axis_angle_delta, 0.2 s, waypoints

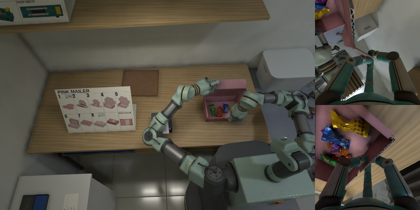R 405 -26 45, 5 11 -99, -100 2 -5, 0, tips 0 -8 145, 4 4 145, -5 4 145. L 549 72 230, 38 -86 -33, 91 41 0, 13, tips 0 10 143, -12 -2 136, -22 -3 145. Base. Camera -106 439 1192, 50 -2 -86, -11 -99 -4

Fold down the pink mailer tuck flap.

right position: 0.0 -0.1 -1.2; rotation: -0.45 0.87 -0.20 0.8; gripper: 3.9; thumb: 0.0 2.7 -2.0; index: -3.2 -2.0 -3.2; middle: 3.2 -2.0 -3.2
left position: 1.0 0.1 -3.2; rotation: -0.05 -1.00 0.06 8.4; gripper: 2.3; thumb: 0.0 -2.1 -1.5; index: -1.3 1.6 -1.8; middle: 3.8 1.3 -2.6
base: 0.0 0.0 0.0
